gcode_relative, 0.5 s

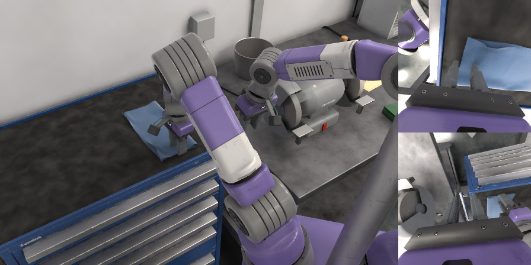R 336 235 1096, 15 15 -98, -71 71 0, 30. L 320 435 983, 4 4 -100, 66 75 5, 30. Camera -445 188 1808, 70 17 -69, 23 -97 0

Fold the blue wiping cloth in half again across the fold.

T2 G91 G1 X0.2 Y0.5 Z-6.5
